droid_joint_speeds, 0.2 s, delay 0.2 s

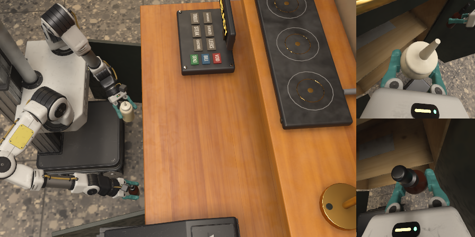R joints 123 79 55 125 57 -6 22, 339 -446 615, 77 -1 -64, 0 -100 0, 38. L joints -67 33 -21 143 -14 -52 15, 319 -119 688, 47 -67 -57, -82 -57 0, 57. Torso joints 443. Camera 492 -832 2013, 3 45 -89, 100 -7 0

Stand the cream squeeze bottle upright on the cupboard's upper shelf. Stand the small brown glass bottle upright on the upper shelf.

[0.01, 0.01, 0.00, 0.00, 0.02, 0.00, -0.03, 0.61, 0.01, -0.01, 0.01, -0.01, -0.01, 0.01, 0.00, 0.28, -0.003]
